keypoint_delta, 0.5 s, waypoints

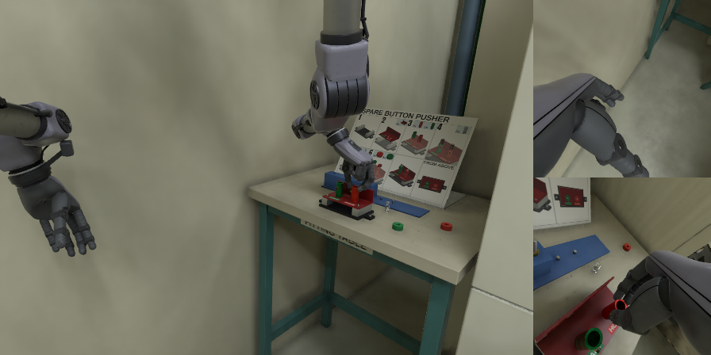R 262 309 907, -1 100 2, 88 1 -48, 13, tips 14 32 124, 22 59 125, 5 61 124, -12 43 56, -28 40 51. L -362 318 568, 40 79 -46, 12 -54 -83, 96, tips 15 12 123, 26 -105 124, 5 -106 125, -16 -106 122, -40 -102 103. Base. Camera 1253, 0 30 95, 100 -1 0

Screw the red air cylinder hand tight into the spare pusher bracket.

R500500500514501514487500477t501498500i500501500m500502501r500500500l500500501 L500500500500500500500500500 B500500500
